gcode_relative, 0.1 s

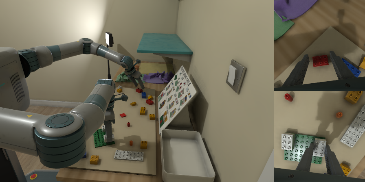R 532 -5 829, -1 0 -100, 29 -96 0, 30. L 689 573 837, 36 37 -85, 72 -69 1, 61. Base. Camera 658 -642 1384, 1 90 -44, 100 0 2

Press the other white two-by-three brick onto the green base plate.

T1 G91 G1 X0.1 Y-0.1 Z-2.2 A0.0 B0.0 C0.3 S20.4
